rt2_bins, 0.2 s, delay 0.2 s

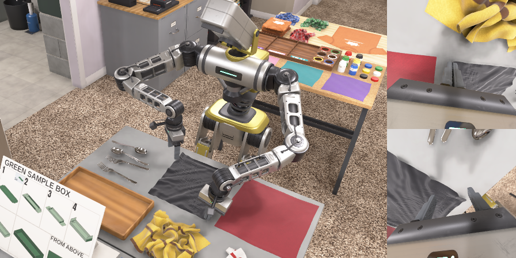R 333 -115 881, -1 0 -100, -63 -78 0, 75. L 536 166 841, 0 -20 -98, -1 -98 20, 2. Base. Camera 1433 566 1952, -71 -38 -59, -50 86 5

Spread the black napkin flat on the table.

0 138 130 128 128 128 103 56 128 128 128 123 128 128 255 128 128 128
